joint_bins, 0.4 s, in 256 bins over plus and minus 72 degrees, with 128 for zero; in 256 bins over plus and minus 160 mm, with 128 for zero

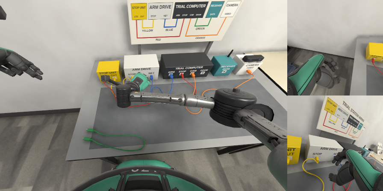R joints 62 13 -88 98 -1 -102 117, 508 31 92, 45 4 -89, 76 -55 35, 32, tips 15 23 125, 24 71 125, 6 71 125, -10 41 66, -22 39 59. L joints 51 101 -43 122 78 -70 80, 424 400 239, 3 -32 -95, -69 -69 21, 20, tips 15 -29 124, 24 -64 126, 6 -64 125, -10 -40 66, -21 -39 60. Torso joints 281. Base. Head 0 49. Camera 115 0 526, 59 0 -80, 0 -100 0

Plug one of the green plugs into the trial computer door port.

127 114 121 117 122 134 128 87 128 128 128 128 128 128 128 128 128 128 128 128 128 128 128 128 128 128 128 128 128 128 54 128 128 128 128 128 128 128 128 128 128 128 128 128 128 128 128 128 128 128 128 128
